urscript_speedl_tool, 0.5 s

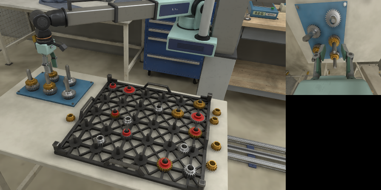R -416 570 958, 0 100 0, -28 0 -96, 47. Base. Camera 736, 2 60 80, 100 -4 0

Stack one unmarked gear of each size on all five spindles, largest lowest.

speedl(in_tool([0.245, -0.012, 0.005, 0.00, -0.01, 0.00]), a=5)
rq_move(131)
set_base([0.000, 0.000, 0.000])
